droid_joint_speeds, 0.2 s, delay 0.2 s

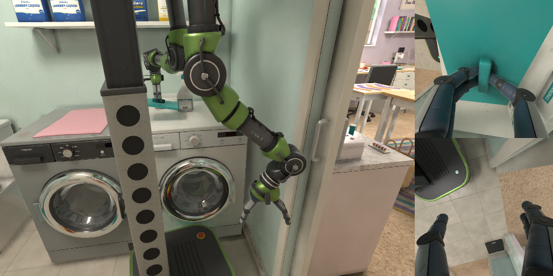R joints 21 -6 56 0 -86 0, 254 -287 731, 7 -3 -100, 94 -34 8, 126, tips 0 -75 146, 12 74 147, -12 74 147. L joints 103 -22 115 16 -61 154, 37 506 975, 0 -8 -100, 16 98 -8, 12, tips 0 15 144, 12 -14 146, -12 -14 146. Torso joints 838. Base. Camera -101 -761 1282, 29 87 -41, 95 -33 -2

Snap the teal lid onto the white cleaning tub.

[0.00, 0.00, 0.00, 0.00, 0.00, 0.00, 0.00, 0.000, 0.000, 0.000, 0.000, 0.000, 0.000, 0.000, 0.000, 0.000, 0.03, 0.31, -0.20, 0.10, -0.09, 0.01, 1.00, 0.000, 0.000, 0.000, 0.000, 0.000, 0.000, 0.000, 0.000, 0.000, 0.000, 0.000, 0.000, 0.00]
